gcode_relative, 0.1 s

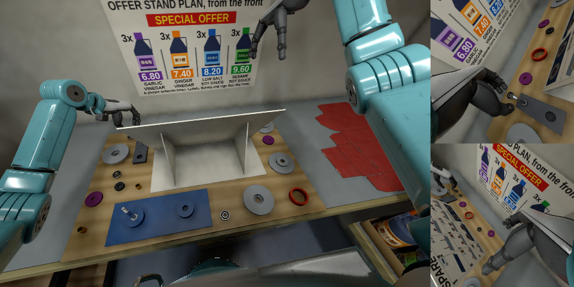R 579 -232 361, -33 15 -93, 90 34 -26, 96, tips 15 -12 123, 21 106 124, 4 106 125. L 616 232 121, -1 0 -100, -87 50 1, 36, tips 15 -21 125, 24 -72 125, 7 -72 125. Base. Camera 130 -13 527, 65 -11 -75, -16 -99 0

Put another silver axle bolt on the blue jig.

G4 P0
